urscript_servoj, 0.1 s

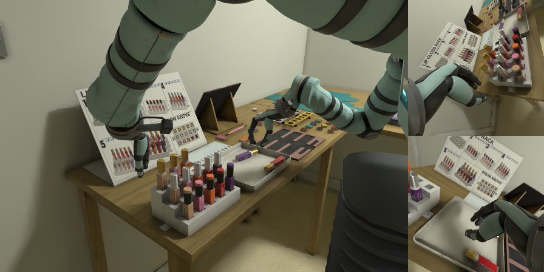R joints 12 31 -20 134 47 -110 101, 412 -184 111, 11 30 -95, 94 -35 -1, 21, tips 13 23 104, 18 56 106, 3 57 105. L joints 113 54 -135 83 -9 32 93, 567 194 173, 0 0 -100, -46 89 0, 21, tips 13 -22 104, 18 -56 105, 4 -56 105. Torso joints 265. Base. Camera 224 652 466, 37 -85 -37, -92 -40 0
servoj([0.2146, 0.5466, -0.3522, 2.3429, 0.8180, -1.9263, 1.7597]) # right
rq_move(189) # right
set_thumb([0.013, 0.023, 0.104]) # right
set_index([0.018, 0.056, 0.106]) # right
set_middle([0.003, 0.057, 0.105]) # right
servoj([1.9665, 0.9401, -2.3609, 1.4475, -0.1522, 0.5645, 1.6314]) # left
rq_move(188) # left
set_thumb([0.013, -0.022, 0.104]) # left
set_index([0.018, -0.056, 0.105]) # left
set_middle([0.004, -0.056, 0.105]) # left
set_torso([0.265])
set_base([0.000, 0.000, 0.0000])

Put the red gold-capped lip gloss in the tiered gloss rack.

servoj([0.2169, 0.5391, -0.4119, 2.3279, 0.7923, -2.0762, 1.7720]) # right
rq_move(190) # right
set_thumb([0.013, 0.023, 0.105]) # right
rq_move(187) # left
set_thumb([0.013, -0.023, 0.105]) # left
set_index([0.018, -0.057, 0.105]) # left
set_middle([0.004, -0.056, 0.106]) # left
